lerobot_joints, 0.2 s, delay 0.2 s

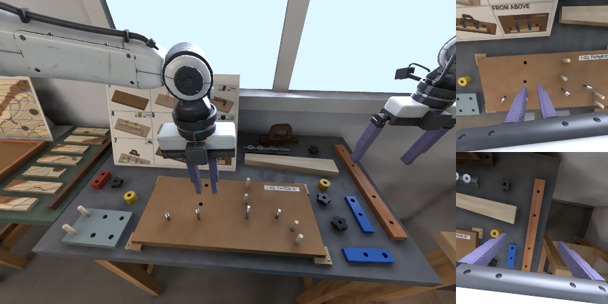R joints 120 57 -120 82 -73 88 -159, 502 -403 112, 0 0 -100, 0 -100 0, 128. L joints 118 23 -108 107 113 -77 80, 396 62 105, 1 -1 -100, 5 -100 1, 26. Torso joints 325. Base. Camera 153 3 440, 74 3 -67, 3 -100 0
{"right_j1.pos": 120.4, "right_j2.pos": 56.7, "right_j3.pos": -120.4, "right_j4.pos": 81.9, "right_j5.pos": -73.3, "right_j6.pos": 88.1, "right_j7.pos": -159.4, "right_grip.pos": 100, "left_j1.pos": 118.0, "left_j2.pos": 23.5, "left_j3.pos": -108.0, "left_j4.pos": 107.2, "left_j5.pos": 112.9, "left_j6.pos": -76.9, "left_j7.pos": 80.0, "left_grip.pos": 20, "t1.pos": 325.2, "forward.pos": 0.0, "left.pos": 0.0, "turn_left.pos": 0.0}

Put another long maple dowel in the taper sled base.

{"right_j1.pos": 120.4, "right_j2.pos": 56.7, "right_j3.pos": -120.4, "right_j4.pos": 82.0, "right_j5.pos": -73.4, "right_j6.pos": 88.0, "right_j7.pos": -159.3, "right_grip.pos": 100, "left_j1.pos": 120.6, "left_j2.pos": 41.0, "left_j3.pos": -111.4, "left_j4.pos": 117.1, "left_j5.pos": 110.2, "left_j6.pos": -79.6, "left_j7.pos": 72.8, "left_grip.pos": 20, "t1.pos": 325.8, "forward.pos": 0.0, "left.pos": -0.1, "turn_left.pos": 0.0}
